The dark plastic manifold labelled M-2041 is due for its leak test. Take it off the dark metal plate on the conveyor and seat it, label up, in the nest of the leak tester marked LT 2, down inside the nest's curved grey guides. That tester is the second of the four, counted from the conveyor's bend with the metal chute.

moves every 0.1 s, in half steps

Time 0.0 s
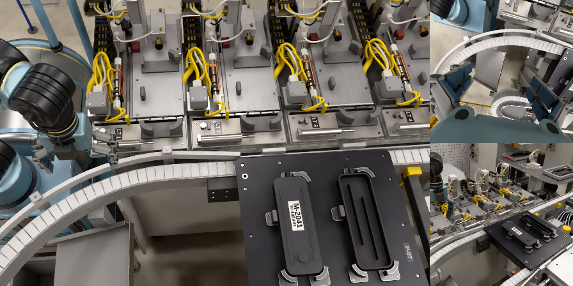C562 R434712352501600499600499507120

R500498502
R510502502
R524510500
R546518495498500500500
R567524490
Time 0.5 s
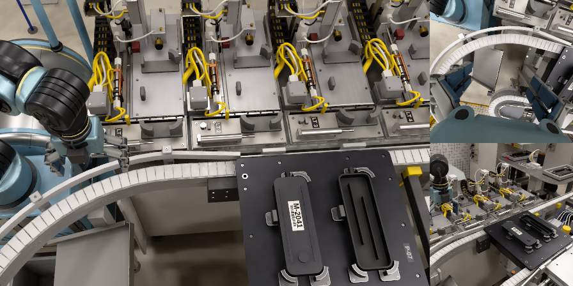C562 R441715350501600498600499507120

R583530487496500501500
R591536486496500499500
R595538486496500499500
R597536485496500499500
R599534485494500499500
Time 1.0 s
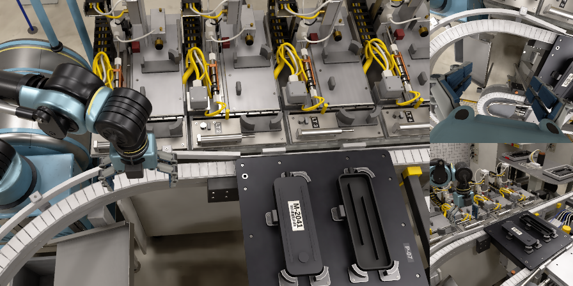C562 R467725346501600495600500507120

R599534483494500499500
R599534485493500497500
R597536485493500497500
R597536485494500499500
R597534485494500499500
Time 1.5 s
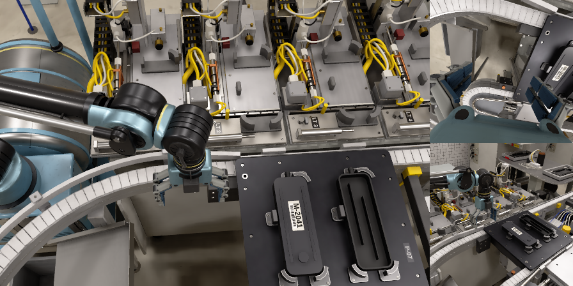C562 R494735341501599489600500507120

R597536487493500497500
R599538485493500497500
R601536483494500499500
R598534481496500499500
R597536483496500499500
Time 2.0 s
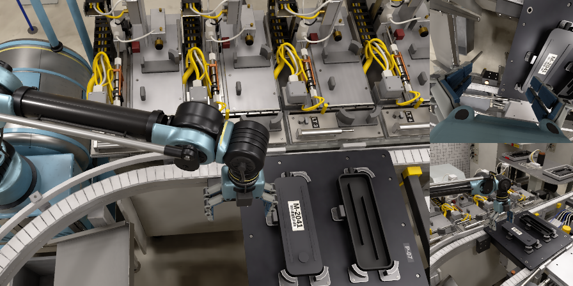C562 R521746335501599484600500506120

R597538483496500499500
R595540484496500499500
R593540484
R589540485
R584540483498500498500
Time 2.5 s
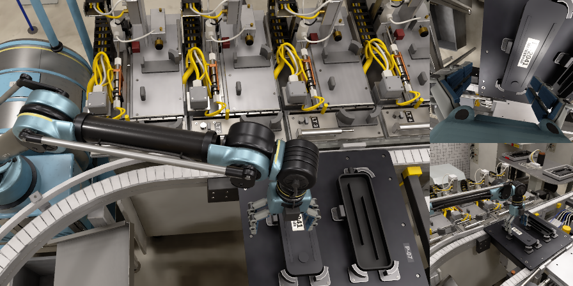C562 R546757330501598482600500506120

R573536485
R559530489
R543522491
R528516496
R514510498
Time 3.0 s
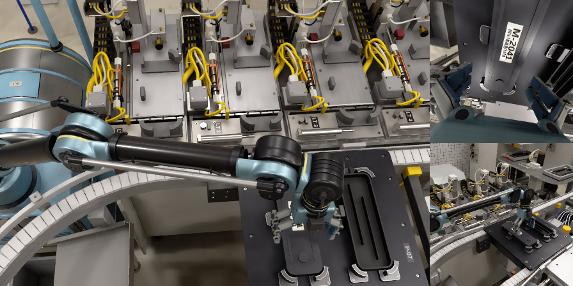C562 R559764327501598482600500506120

hold
hold
hold
hold
hold
R501496504
